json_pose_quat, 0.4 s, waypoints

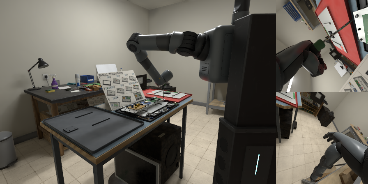R 469 -514 183, 0 0 -100, 98 21 0, 96, tips 17 -26 116, 31 121 114, 6 122 115, -20 122 111. L 600 294 185, 78 60 -15, -58 80 16, 0, tips 23 -35 94, 25 -43 67, 6 -39 65, -13 -36 59. Base. Camera -683 453 370, 98 2 -22, 1 -100 -1
{"right": {"position": [0.469, -0.514, 0.183], "rotation": [0.000, -0.628, -0.778, -0.001], "gripper": 0.096, "thumb": [0.017, -0.026, 0.116], "index": [0.031, 0.121, 0.114], "middle": [0.006, 0.122, 0.115], "ring": [-0.020, 0.122, 0.111]}, "left": {"position": [0.600, 0.294, 0.185], "rotation": [0.598, -0.186, 0.735, 0.259], "gripper": 0.000, "thumb": [0.023, -0.035, 0.094], "index": [0.025, -0.043, 0.067], "middle": [0.006, -0.039, 0.065], "ring": [-0.013, -0.036, 0.059]}, "base": [0.000, 0.000, 0.000]}

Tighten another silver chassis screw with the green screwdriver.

{"right": {"thumb": [0.016, -0.030, 0.114], "index": [0.030, 0.121, 0.114]}, "left": {"position": [0.580, 0.315, 0.186], "rotation": [0.527, -0.338, 0.681, 0.380], "thumb": [0.023, -0.036, 0.094], "index": [0.025, -0.045, 0.064], "middle": [0.006, -0.039, 0.059], "ring": [-0.013, -0.037, 0.056]}}
